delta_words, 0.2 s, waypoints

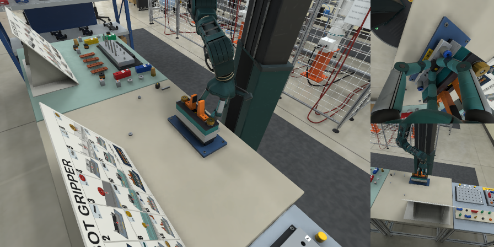R 109 481 559, -23 96 -17, -77 -28 -57, 16, tips 0 -12 149, 17 10 152, -16 9 152. Base. Camera 551, 2 68 73, 100 -4 0

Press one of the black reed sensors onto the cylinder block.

R right 0 tipaway 0 open 16t500488504i505503501m495503501 B501500500
